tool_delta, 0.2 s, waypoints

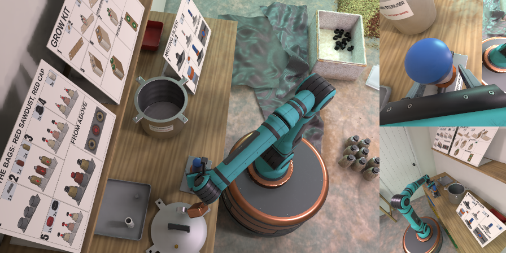R 61 1466 526, -14 78 61, 98 0 21, 74. Base. Camera 1546, 2 89 45, 100 -2 0

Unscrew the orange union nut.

R500501501497500502472 B500499501
